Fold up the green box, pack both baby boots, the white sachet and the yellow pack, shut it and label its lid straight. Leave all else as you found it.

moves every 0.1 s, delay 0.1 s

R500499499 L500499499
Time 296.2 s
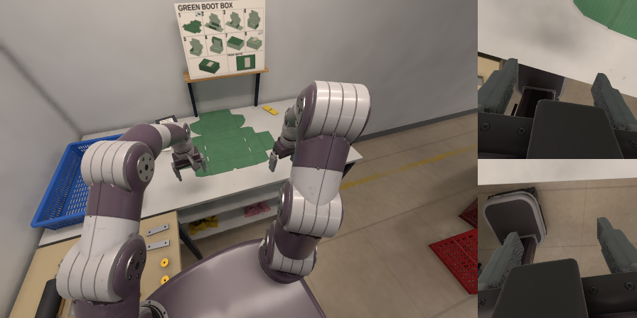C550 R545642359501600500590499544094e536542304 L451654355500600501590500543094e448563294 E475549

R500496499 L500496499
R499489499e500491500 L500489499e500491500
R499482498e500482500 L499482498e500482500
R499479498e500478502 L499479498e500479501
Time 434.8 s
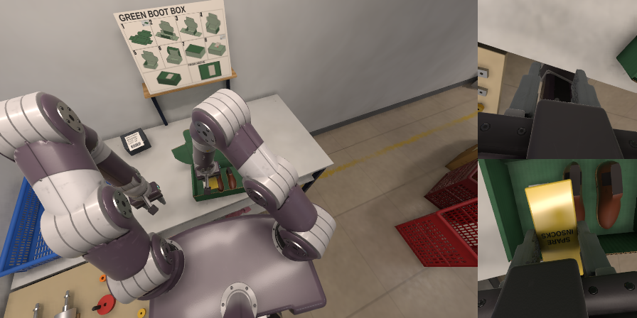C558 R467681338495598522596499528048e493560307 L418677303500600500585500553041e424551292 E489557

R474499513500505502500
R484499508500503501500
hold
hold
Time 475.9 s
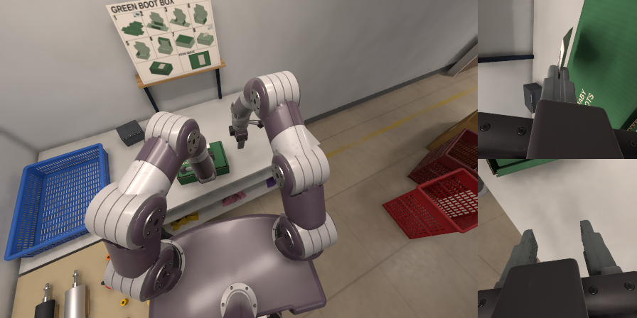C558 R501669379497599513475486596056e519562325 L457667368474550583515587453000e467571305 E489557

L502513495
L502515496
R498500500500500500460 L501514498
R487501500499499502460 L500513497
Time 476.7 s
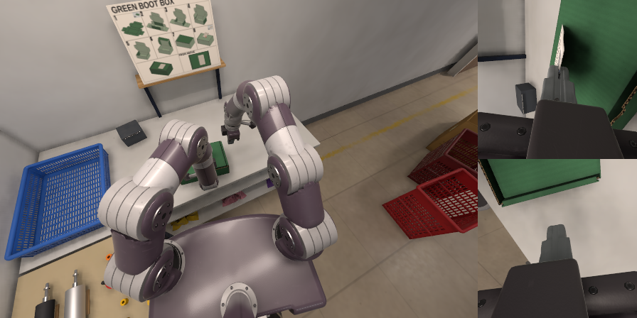C558 R488671380489599510474488596000e515566327 L458678365474550583515587453000e470580308 E489557

R437509504496497512500 L502514492
R437509504496496513500 L502512494
R439510504496496513500 L502509496
R451517503497497511500 L501506497
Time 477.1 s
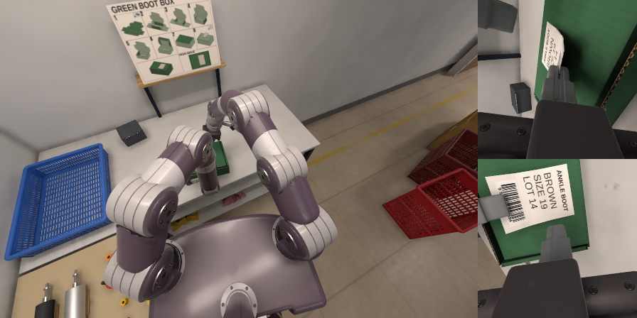C558 R462676382473596502472490595000e506578331 L459684363474549583515587453000e472586309 E489557

R465525502498498508500 L500504498
R482527501 L500502498
R494524500
R500518499
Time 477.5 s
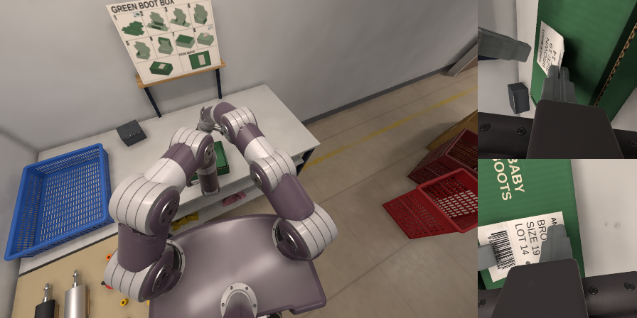C558 R450686383465594499470490595000e500593333 L459686362474550583515587453000e472588310 E489557

R501513499
R500507499
hold
hold
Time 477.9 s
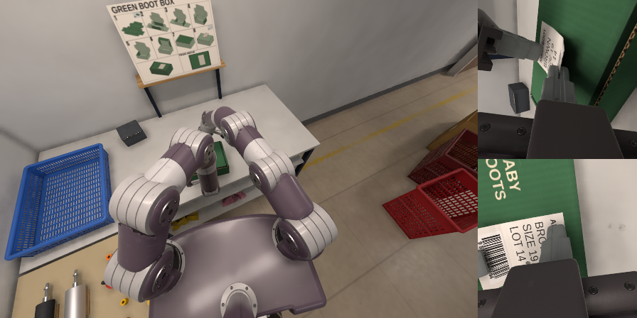C558 R449690383465594499470489595000e500597335 L459686363474549583515587453000e472589310 E489557

L500499500
hold
hold
R500503499
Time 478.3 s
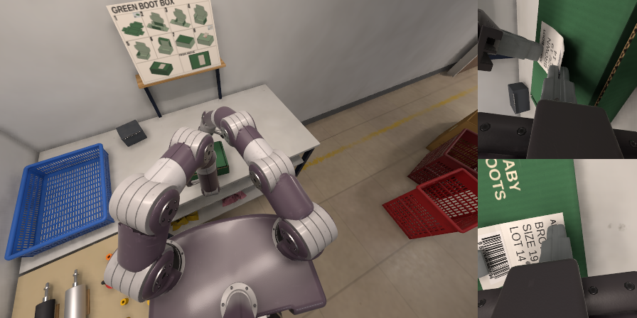C558 R449690383465594499470489595000e500597335 L459686363474549583515587453000e472588311 E489557

L500500500500500500514
hold
hold
L500499499
hold
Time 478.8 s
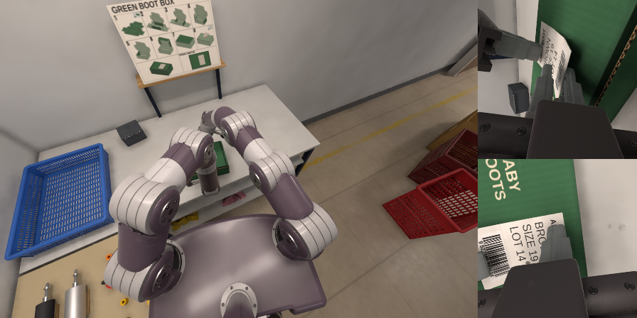C558 R449690383465594499470489595000e500597335 L459686363474550583515587453014e472589311 E489557

L501498497
L502497493
L504496486
L505495480500500500536
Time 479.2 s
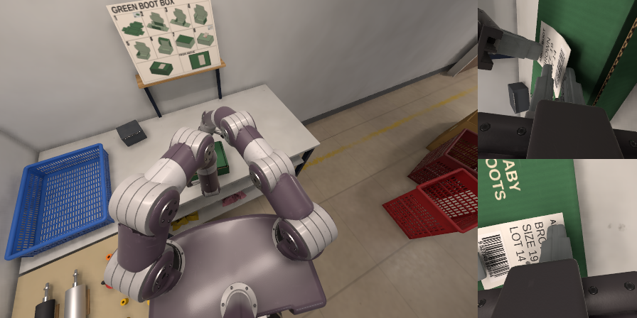C558 R449690383465594499470489595000e500597335 L459685362474550583515587453014e473588310 E489557

L503489478
L497481478499500500500
R500500499 L480478480
R500495498 L460482483498500499500
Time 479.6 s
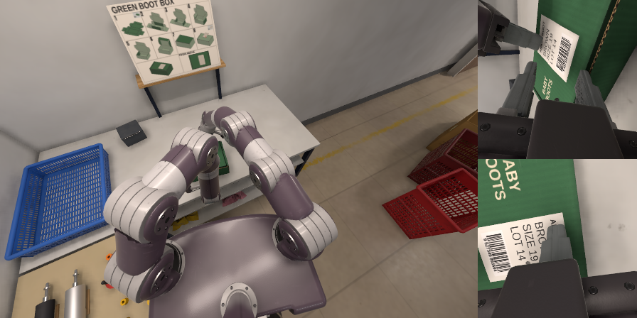C558 R449690383464593499470489595000e500597335 L460681353475550583515587452050e475583306 E489557

R502493491 L448486485498499499500
R504494483 L445487484498499499500
R505501483 L445487484498500500500
R504507490 L445487484498500500500
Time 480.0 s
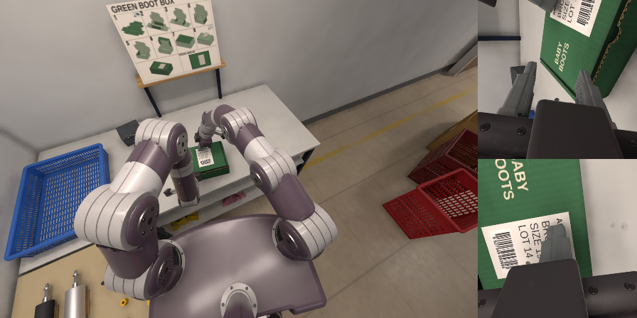C558 R451688379465594499470489595000e500592332 L441674346475553581516585449050e457575305 E489557

R502508496 L446488486498500499500
R501504499 L448488487498499499500
R501500499 L456490489498499500500
R501495498 L468493491
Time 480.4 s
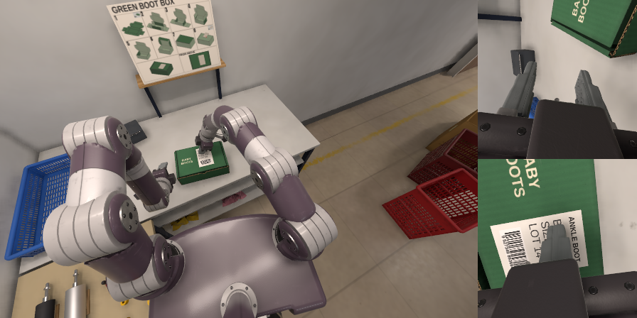C558 R451690378464593500470489595000e500592333 L418669340476556579517583447050e430568298 E489557

R504493491 L482495495499500500500
R507494483
R506501484
R503508491
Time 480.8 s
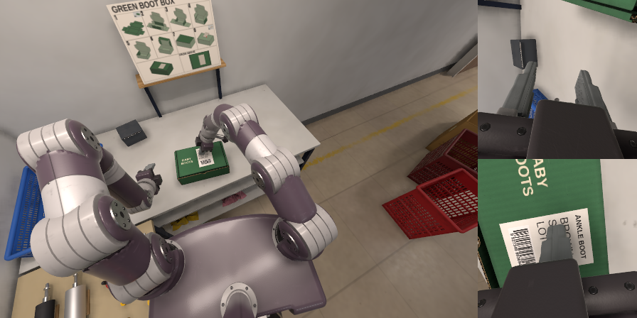C558 R453688374465594499470489595000e501587331 L409668338476557578517582445050e422565292 E489557

R501508497
hold
R501500499
R501495498
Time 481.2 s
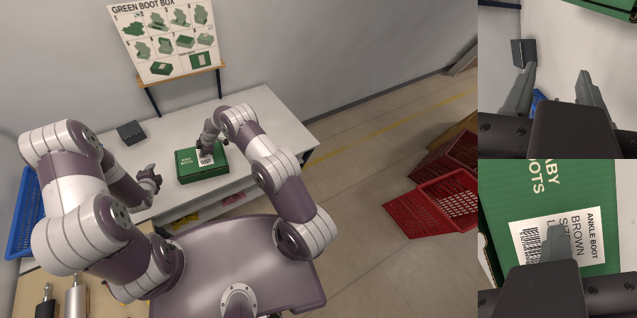C558 R453690372465594499470489595000e500588331 L409668338476557578517582445050e422565292 E489557

R504493491
R506494483
R506501483
R503508491
